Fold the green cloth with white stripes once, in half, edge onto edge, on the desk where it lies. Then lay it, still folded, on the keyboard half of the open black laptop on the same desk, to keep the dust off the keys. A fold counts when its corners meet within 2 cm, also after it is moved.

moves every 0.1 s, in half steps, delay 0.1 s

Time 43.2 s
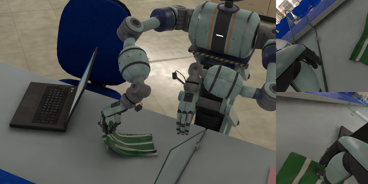C533 R490786611497600491400497502000t516545621i520559624m504560624r487558622e507714696 L564775615506599492530506595085t515503624i521403626m504403625r488403622e649745631

R462438471492490503500r500499500 L515450507498504504500e515480493
R460442475492490503500i500491497 L520450506498506506500e517478493
R456446474492488505500t501511496r500499500 L526450504496506506500e529482492
R454454474490486505500 L536448501496506506500
R452460476488484505500r500499500 L546446498493508507500
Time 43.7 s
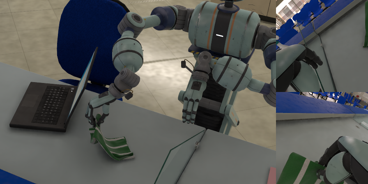C533 R478771601495599484401494492000t516544622i521559624m505559624r487556622e508709697 L569762616501599489534510593085t515503624i521403626m504403625r488403622e654739629

R448466478487484507500m500496498 L552446496491508507500
R446470478487484507500t501512495i499490497r500499500 L556446497491508507500
R449474480488486505500 L554450496493508507500
R461480489490490505500 L544460498496506506500
R478486496492492503500m500496499 L528474500498504504500
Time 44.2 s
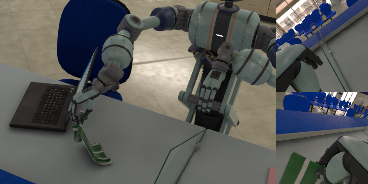C533 R463762593493596473403488479000t516544622i521559625m504559624r487555622e507711697 L583748614492598482540520589085t515503624i521403626m504403625r488403622e671734627

R492492503 L514488501
hold
R505498508500500502500m500495498r500499500
hold
Ri500490496 L500498504
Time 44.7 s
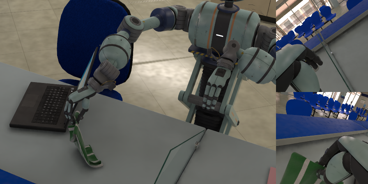C533 R461762592493595470404486477000t516544622i521559625m504558625r487555622e507712696 L585746613491598481541521589085t515503624i521403626m504403625r488403622e675733627

hold
hold
hold
hold
hold
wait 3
